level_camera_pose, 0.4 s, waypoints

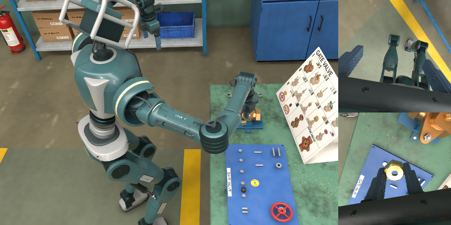R 202 1051 936, 0 100 0, 80 0 60, 32. L -165 909 1329, 0 100 0, 53 0 -85, 110. Base. Camera 1196, -7 72 69, 100 9 0
R551763484500600500580500560032 L459727582500600500553500415110 B500500500

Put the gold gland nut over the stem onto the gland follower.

R554754493500600500559500581000
